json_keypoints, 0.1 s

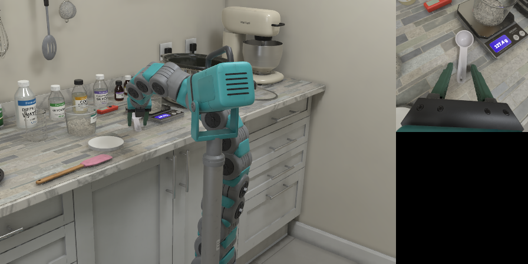R 490 -87 924, 51 -39 -77, -61 -79 0, 44. Camera -828 1163 1528, 60 -73 -33, -77 -64 2
{"arm": {"points": [429.4, -40.1, 1016.3, 509.8, -61.8, 924.2, 470.5, -112.3, 924.0]}}

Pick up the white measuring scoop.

{"arm": {"points": [430.1, -42.2, 1010.0, 510.6, -63.8, 918.0, 471.3, -114.3, 917.6]}}
